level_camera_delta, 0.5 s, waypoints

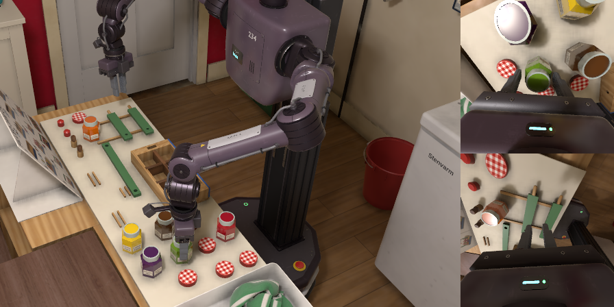R -289 1143 1664, 9 98 -15, 62 6 78, 22. L -45 1215 1069, 0 100 0, -15 0 99, 65. Base. Camera 1280, 4 64 77, 100 -7 0

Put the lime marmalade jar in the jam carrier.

R500500500 L500499501500500501445 B500500500
